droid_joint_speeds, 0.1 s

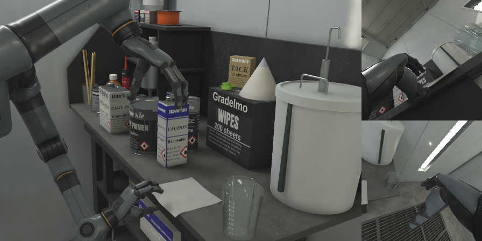R joints 95 37 -51 78 -117 96 -126, 595 38 401, 0 0 -100, 100 0 0, 96, tips 17 -13 122, 29 106 124, 6 107 125, -18 107 121. L joints 6 22 -45 65 -94 -96 125, 518 267 14, 69 70 -18, -13 -13 -98, 45, tips 17 -16 123, 26 -78 124, 6 -78 124, -13 -40 67. Torso joints 826. Camera 857 -715 598, -25 92 -30, 96 27 3

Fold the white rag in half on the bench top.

[0.00, 0.00, 0.00, 0.01, 0.00, 0.00, 0.00, 0.00, 0.000, 0.000, 0.000, 0.000, 0.000, 0.000, 0.000, 0.000, 0.000, 0.000, 0.000, 0.000, 0.09, 0.01, 0.05, -0.16, 0.05, 0.07, 0.11, 0.53, 0.000, 0.000, 0.000, 0.000, 0.000, 0.000, 0.000, 0.000, 0.000, 0.000, 0.000, 0.000, 0.000]
